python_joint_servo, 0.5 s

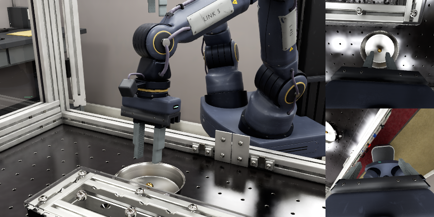R joints -54 31 -8 55 -10 108 45, 375 44 349, 0 0 -100, 0 -100 0, 110. L joints 13 23 -6 83 -23 60 31, 498 428 100, 11 11 -99, 67 -75 0, 34. Torso joints 455. Camera 642 1082 432, -25 -91 -33, -96 27 -1
right.servo_j([-0.947, 0.546, -0.140, 0.968, -0.173, 1.887, 0.784])
right.gripper.move(0.110)
left.servo_j([0.232, 0.402, -0.113, 1.451, -0.400, 1.055, 0.538])
left.gripper.move(0.034)
torso.move(0.455)

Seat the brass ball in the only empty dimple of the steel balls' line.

left.servo_j([0.220, 0.431, -0.140, 1.497, -0.418, 0.969, 0.640])
